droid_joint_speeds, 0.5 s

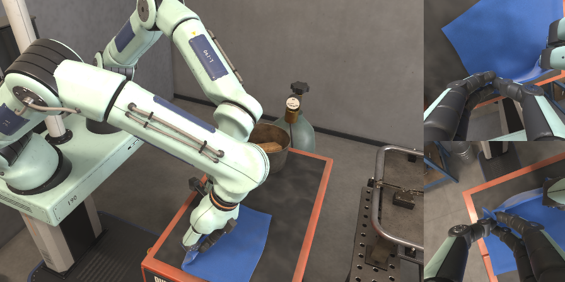R joints -7 46 -2 77 -44 95 -80, 600 -191 56, -33 0 -95, 37 92 -13, 0, tips 0 -6 176, 15 12 178, -15 2 177. L joints -35 54 -12 76 -27 79 78, 591 -55 58, -14 -1 -99, -32 -95 6, 0, tips 0 7 173, 15 -5 175, -15 -11 177. Torso joints 530. Camera 827 -612 701, -34 73 -59, 91 42 0

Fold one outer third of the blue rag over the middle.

[0.02, 0.25, -0.04, -0.35, -0.10, 0.39, -0.27, 1.00, 0.000, 0.000, 0.000, 0.000, 0.000, 0.000, 0.000, 0.000, 0.000, 0.11, 0.20, 0.02, -0.32, -0.04, 0.36, -0.23, 1.00, 0.000, 0.000, 0.000, 0.000, 0.000, 0.000, 0.000, 0.000, 0.000, 0.000]
